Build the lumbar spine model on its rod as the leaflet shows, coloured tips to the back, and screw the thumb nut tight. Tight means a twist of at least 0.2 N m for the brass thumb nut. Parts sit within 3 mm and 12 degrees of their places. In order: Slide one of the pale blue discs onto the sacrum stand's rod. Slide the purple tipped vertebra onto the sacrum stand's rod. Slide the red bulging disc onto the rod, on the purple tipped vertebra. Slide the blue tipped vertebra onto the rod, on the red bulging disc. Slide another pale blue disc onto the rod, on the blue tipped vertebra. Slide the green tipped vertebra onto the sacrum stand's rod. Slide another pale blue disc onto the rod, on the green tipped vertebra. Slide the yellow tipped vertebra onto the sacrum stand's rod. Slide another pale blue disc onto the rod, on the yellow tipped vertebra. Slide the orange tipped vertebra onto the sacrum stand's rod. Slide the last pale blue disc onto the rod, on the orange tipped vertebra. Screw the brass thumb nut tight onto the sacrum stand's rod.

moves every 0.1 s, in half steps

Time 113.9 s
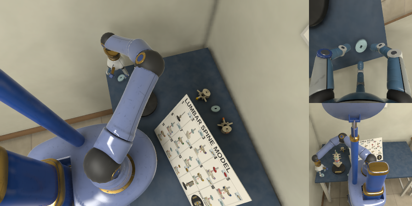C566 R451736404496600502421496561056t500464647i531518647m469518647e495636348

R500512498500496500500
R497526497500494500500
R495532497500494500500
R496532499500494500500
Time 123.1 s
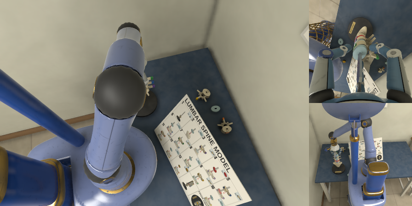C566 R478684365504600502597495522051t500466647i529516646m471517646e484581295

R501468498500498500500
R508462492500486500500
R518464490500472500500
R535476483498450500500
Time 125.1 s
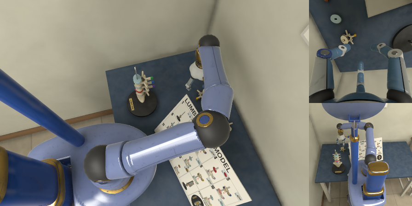C566 R548706370494600500404494527057t500464647i531518646m468519646e533624290

R569568523501416498500
R567572523501420498500
R563576522501424498500
R552574519501436496500e507566529
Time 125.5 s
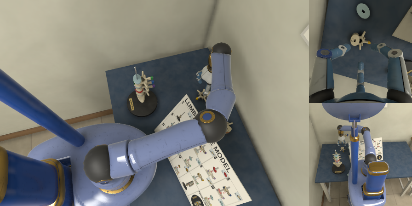C566 R562723375495600497405494469057t500464647i531518646m468519646e537640298

R538566514501454496500
R521550509501472498500
R510534506501488498500
R503518505501496498500
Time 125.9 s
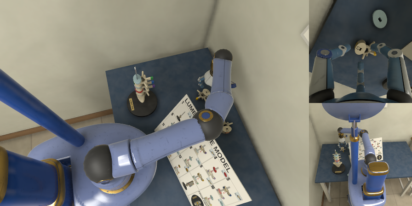C566 R566733377496600496412495452057t500464647i531518646m468519646e538650302

hold
hold
hold
hold
R499512502500498500500
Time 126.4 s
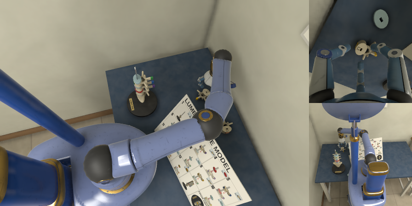C566 R566733377496600497412495452057t500464647i531518646m468519646e538650302

R499526504500494500500
R499532504
R499532504500496500500
R500528502
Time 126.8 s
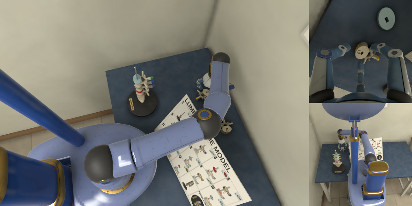C566 R565739378496600496414495449057t500464647i531518646m468519646e537654304

R500522500
R500512500
hold
hold
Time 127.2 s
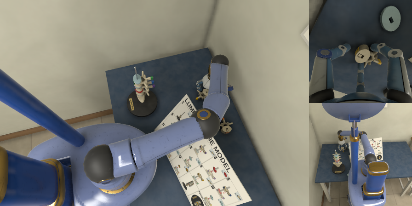C566 R565743378496600496414495449057t500464647i531518646m468519646e537655304

Rt500503500i498498500m502499500
Rt500509500i493496500m507496500
Rt500512500i490494500m510494500
Rt500512500i490494500m510494500
Rt500505500i501500500m499500500
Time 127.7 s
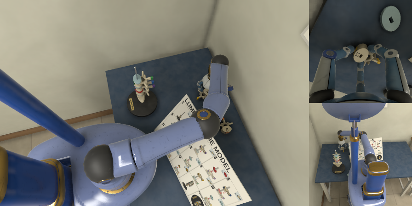C566 R565742378496600496414495449038t500476647i525514647m475514647e537655304

Rt500501499i498499499m502499499
Rt500503498i493497497m507497497
Rt500506497i488494496m512494496
Rt500507497i488494495m512493495
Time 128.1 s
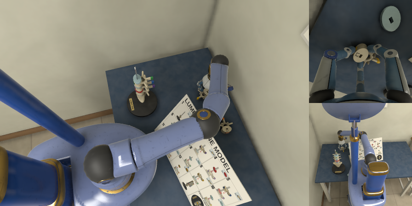C566 R565743378496600496414495449036t500477646i524513646m476513646e537655304

hold
hold
R500480500i489495496m512495496e501492494
R498458499500502500500e502480489
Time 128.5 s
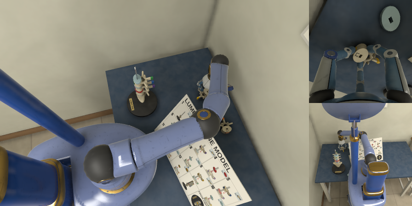C566 R565741378496600496414495449035t500478646i523512646m476513646e537655304

R487436497500516500500e502464483
R472422496500534500500
R455416494500558500500
R438416492500576500500
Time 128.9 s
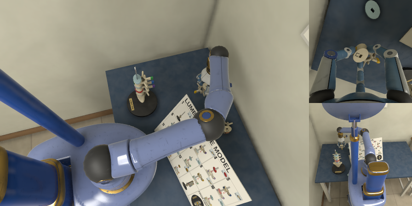C566 R560725377496600498404496472035t500478646i523512646m476513646e537643300

R432418489500586502500e488428476
R429424488499586502500e485436481
R429428488499586502500
R426430491499586502500
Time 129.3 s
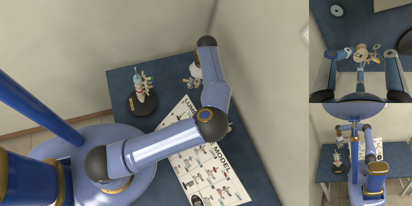C566 R545708374496600501407496536035t500478646i523512646m476513646e534627295

R426430491499586502500
R428428492500588502500e463430490
R428426490500588502500e458432489
R427428488499586504500e453430491
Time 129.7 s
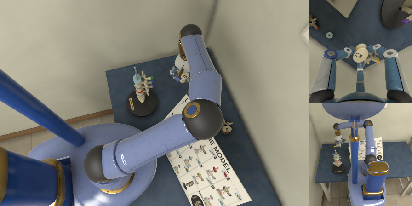C566 R529693371498600504448496585035t500478646i523512646m476513646e525611292

R428430490499586504500e445430493
R428430490500588502500e437432492
R428428490500588502500e430434492
R423426489499588502500e424434491
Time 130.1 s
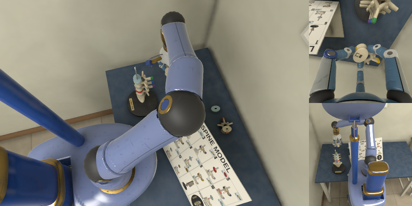C566 R512677368500600505511495599035t500478646i523512646m476513646e511595290

R426426491499586502500e418438491
R426426491500586502500e413444488
R425426489500588502500m511493496e408450487
R430430490500584502500e407458487
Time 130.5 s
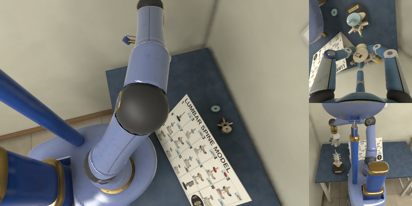C566 R495661366503600504570495571035t500478646i523512646m476513646e491582287

R438442492500574502500e415468489
R447456492499562502500
R464476494499544502500
R479496497500526500500
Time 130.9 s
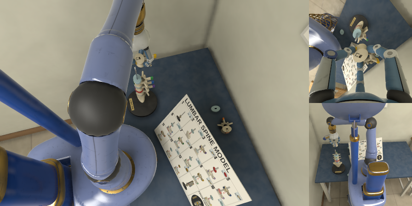C566 R483652365504600502594495533035t500478646i523512646m475513646e476577285

R492502500500512500500
R496500499
hold
hold
